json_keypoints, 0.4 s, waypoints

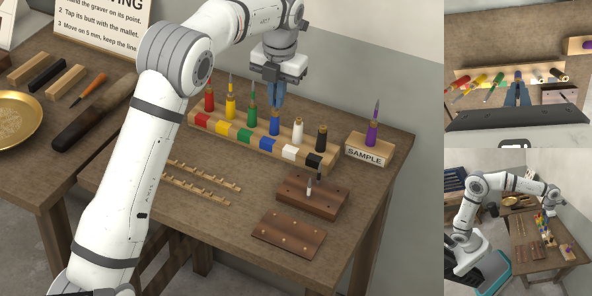R 554 -382 126, 0 0 -100, -60 -80 0, 6. Base. Camera -566 -135 1039, 73 -8 -68, -12 -99 -1
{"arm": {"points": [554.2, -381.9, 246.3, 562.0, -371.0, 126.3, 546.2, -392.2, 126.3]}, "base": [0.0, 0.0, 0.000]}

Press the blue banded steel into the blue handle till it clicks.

{"arm": {"points": [554.1, -381.8, 245.9, 565.8, -365.8, 125.9, 542.3, -397.4, 125.9]}}
